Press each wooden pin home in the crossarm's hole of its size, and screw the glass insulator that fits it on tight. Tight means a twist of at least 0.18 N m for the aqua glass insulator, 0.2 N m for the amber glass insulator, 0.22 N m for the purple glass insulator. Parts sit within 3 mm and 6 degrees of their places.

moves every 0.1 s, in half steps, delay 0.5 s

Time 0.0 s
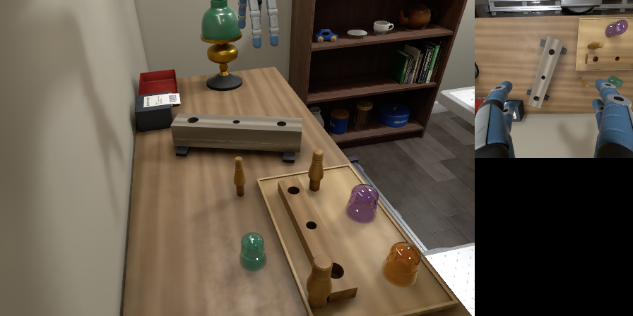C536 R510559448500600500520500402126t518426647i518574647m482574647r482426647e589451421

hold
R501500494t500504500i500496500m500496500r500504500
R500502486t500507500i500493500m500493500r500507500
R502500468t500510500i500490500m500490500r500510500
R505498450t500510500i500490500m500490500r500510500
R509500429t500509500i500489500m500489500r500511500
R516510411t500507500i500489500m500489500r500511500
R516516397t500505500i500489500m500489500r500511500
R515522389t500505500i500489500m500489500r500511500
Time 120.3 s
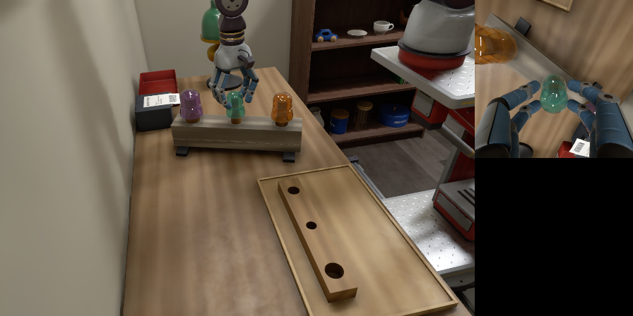C536 R496605458500600500426500432042t518471647i518529646m482529647r482470647e553467466

R500500500500380500500
R500500500502380500500
R500500500502380500500
R500500500500386500500t500504500i500497500m500496500r500504500
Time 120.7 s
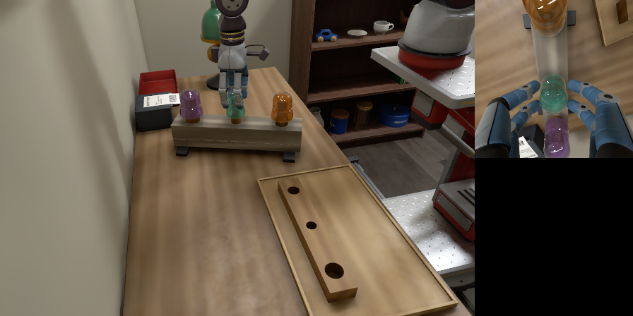C536 R496605458500600500501500400042t518471647i518529646m482529647r482470647e553467467

R500502500500394500500t500507500i500493500m500493500r500508500
R500502500500420500500t500510500i500490500m500490500r500511500
R500502500500458500500t500505500i500490500m500495500r500506500
R500500500t500501500i500495500m500494500r500506500
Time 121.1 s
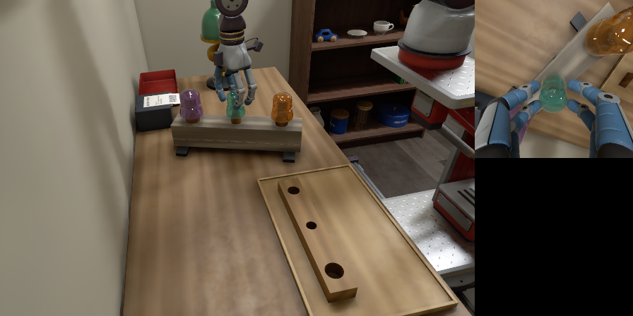C536 R496605459500600500575500434042t518471647i518529646m482529647r482470647e553467466

Rt500503499i500497499m500496499r500505498
Rt500509497i500490496m500488496r500513495
R500502500500506500500t500515495i500483493m500482493r500520492
R500506500500532500500t500519492i500476489m500476489r500526488
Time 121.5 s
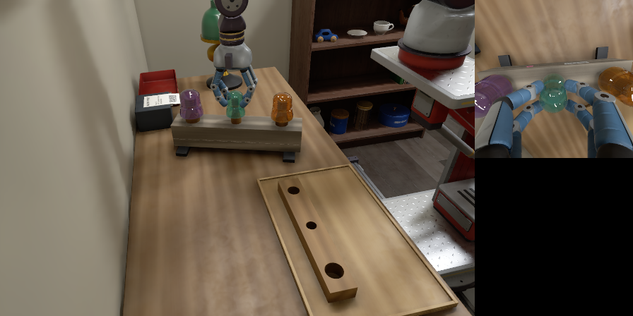C536 R496605459500600500599500484027t518479647i518522647m482522647r482478647e553467467

R500510500500560500500i500475489m500475488r500526488
R502514500500580500500t500519492i500474489m500473488r500526488
R502518500500590500500t499521491i500470486m500470486r500530486
R502520498500592498500t499523489i500467483m500467483r500533483
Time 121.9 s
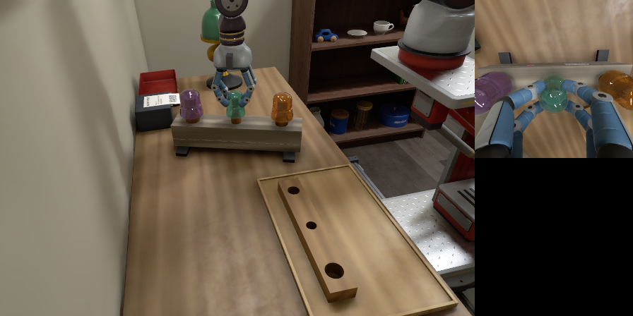C536 R496605459500600500598500483024t518480646i518520646m482520646r482480646e553467467

R500520498500592498500t499525488i500465482m500465481r500535481
R500520500500594500500
R502522500500594500500
R502522500498594500500
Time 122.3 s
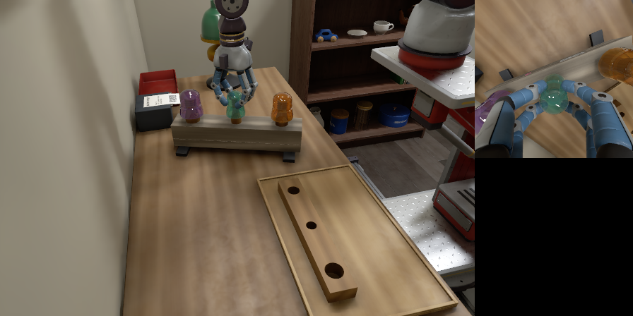C536 R496606459499600500578500438021t519482646i518519645m482519645r482482645e552467466

R502522498498592500500
R502522498500594500500
R500522498500594498500
R500522498500594498500
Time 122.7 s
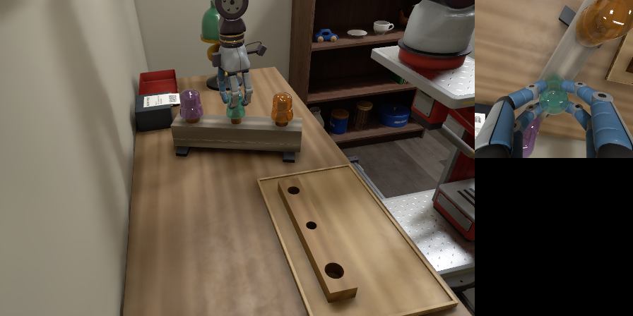C536 R496606459500600500525500403021t519483645i518519645m482518645r482482645e552468466

R502524498500592500500
R502522498500592500500
R502522498498592500500
R500522498498594500500
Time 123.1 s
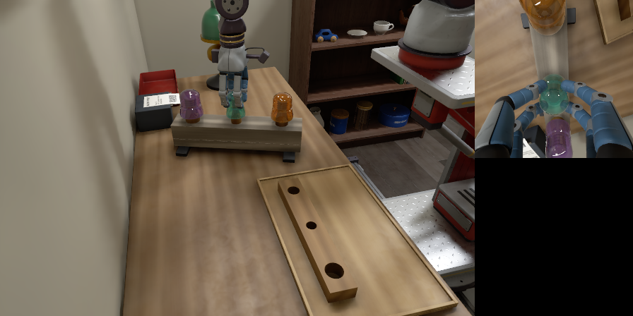C536 R496606459500600500462500407020t519483645i518519645m482518645r482482645e552468466

R500524498500594500500
R500522498500594500500
R500522498500592500500
R500522498500594500500
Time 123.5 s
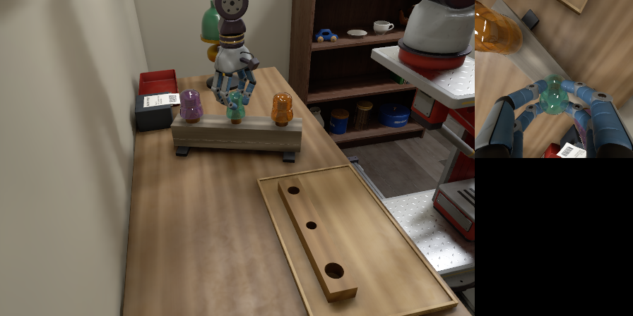C536 R496607459500600500414500448020t519483645i518519645m482518645r482482645e552468466

R500524498500594500500
R500522498498594500500
R500522500498592500500
R500524500500592500500
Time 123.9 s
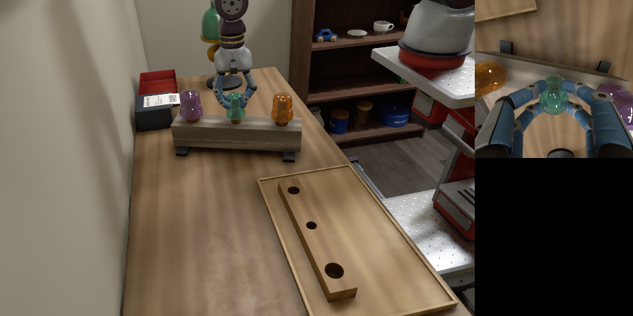C536 R496607459500600500401500510020t519483645i518519645m482518645r482482645e552468466

R500522498500592500500
R500522498500590500500
R500524500500586500500
R500522500500576500500
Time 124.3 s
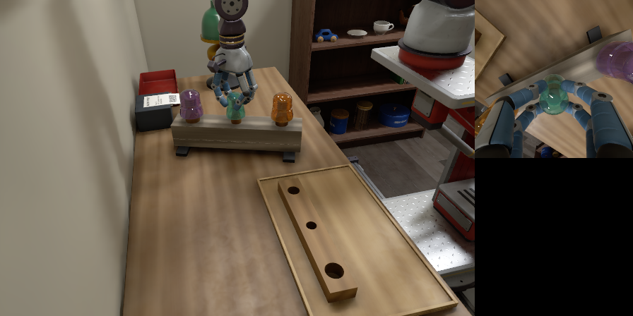C536 R496607459500600500427500568020t519483645i518519645m482518645r482482645e551468466

R500522500500562500500
R500524500500548500500
R500524500500538500500
R500522500500530500500
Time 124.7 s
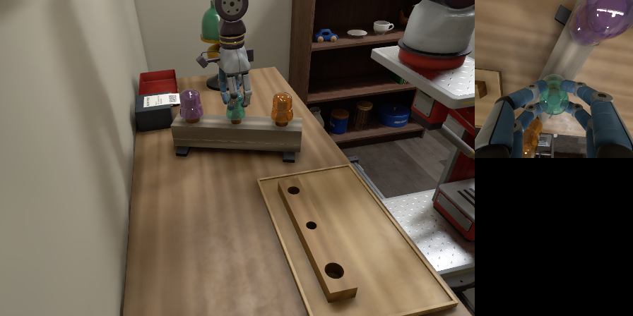C536 R496607459500600500480500598020t519483645i518519645m482518645r482482645e551468466

R500524500500524500500
R500524500498516500500
R500522500498510500500
R500524500500508500500
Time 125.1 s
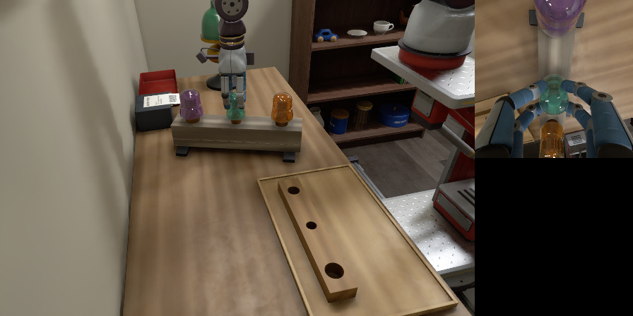C536 R496607459500600501515499599020t519483645i518519645m482518645r482482645e551468466

hold
R500524500500506500500
R500522500500506500500
hold
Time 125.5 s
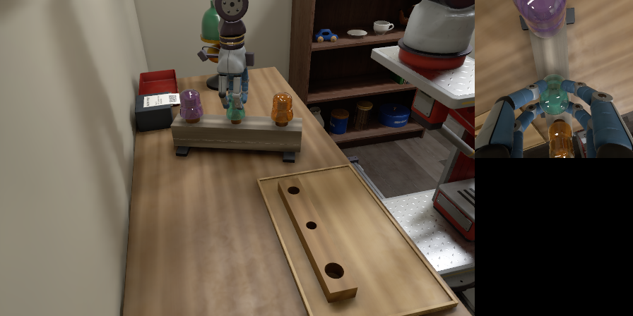C536 R496607459500600500526500597020t519483645i518519645m482518645r482482645e551468466

hold
R500500500t499518492i500473488m500473488r500527488
R502500500t500506498i500490497m500490497r500510497
R502500500t500499500i500500501m500500501r500501500
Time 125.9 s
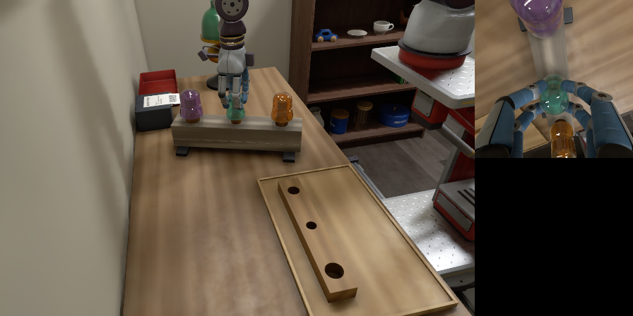C536 R496607459500600501529500596020t519483645i518519645m482518645r482482645e551468466

R502498500i500501500m500501500r500499500
R500492500
R500482498i500499499m500499499r500502499
R500466498t500500499i500500499m500500499r500500499
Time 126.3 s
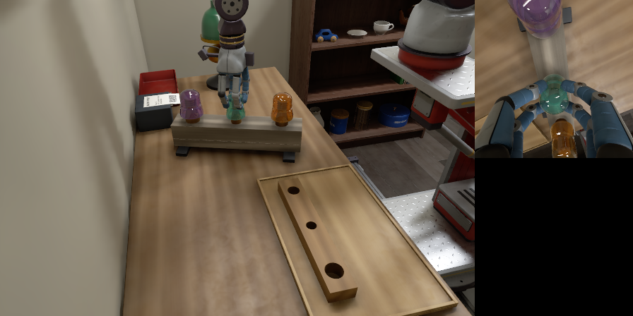C536 R496607459500600501530500596021t519482645i518519645m482519645r482482645e552468466

R502452498t500495499i500503499m500504499r500496499
R502432498t499489500i500509500m500510500r500489500
R504418499t499486501i500513501m500514501r500486501
R518412500t499487501i500514501m500514501r500486501
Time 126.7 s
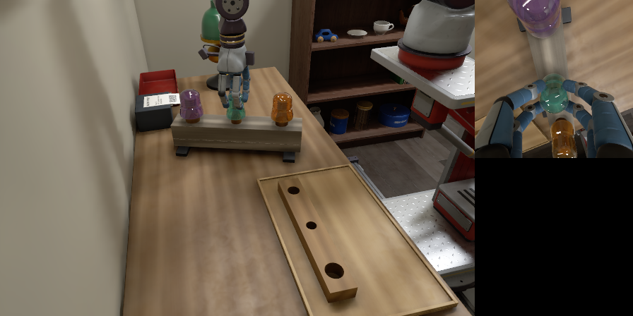C536 R496605458500600501530500595026t520480646i518522646m482521646r482480646e553467466

R538418505t500488501i500513501m500513501r500487501
R550434507t500488501i500513501m500512501r500487501
R549454509t500489500i500512500m500512500r500488500
R537474507i500507500m500508500r500491500
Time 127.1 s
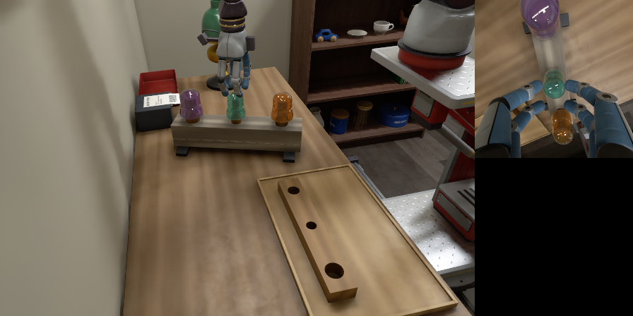C536 R497593458499600500530500595043t519471646i518529646m482529646r482472645e560460467

R526484505r500495500
hold
R504498501
hold
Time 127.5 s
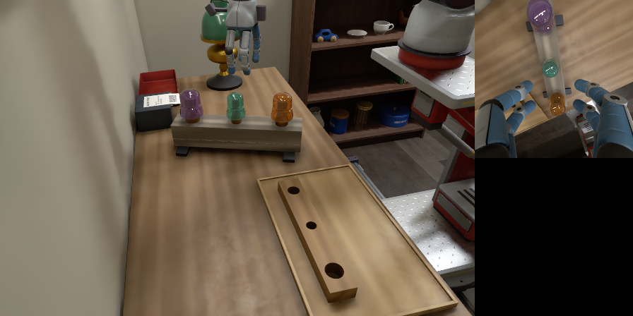C536 R505579459499600500530500595073t519456647i518544647m482543647r482457647e573450469

hold
hold
hold
R500500500
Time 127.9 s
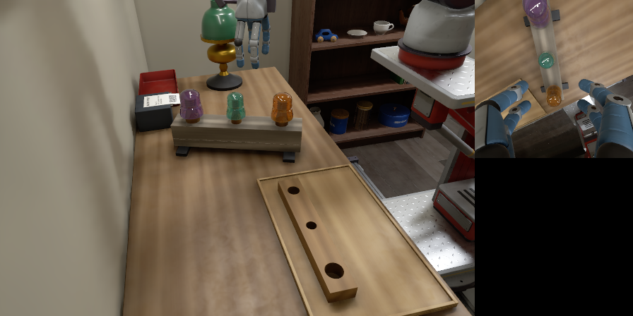C536 R509577460499600500530500595079t519452646i518547647m482548647r482452647e576448470

hold
hold
hold
hold
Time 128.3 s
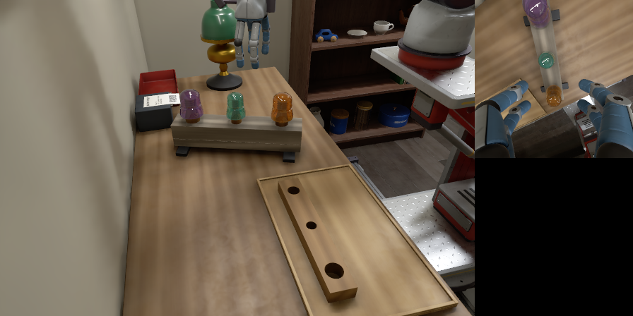C536 R509577460500600501530500595079t519452646i518547647m482548647r482452647e576448470

hold
hold
hold
hold
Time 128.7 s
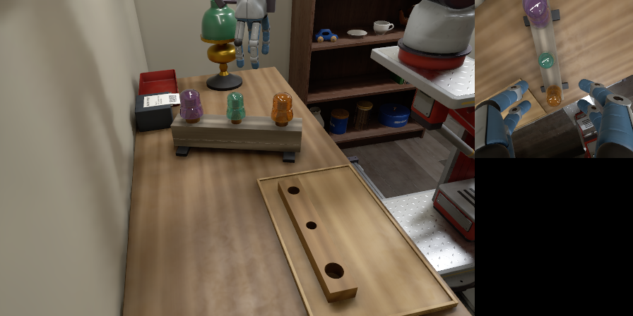C536 R509577460500600501530500595079t519452646i518547647m482548647r482452647e576448470

done
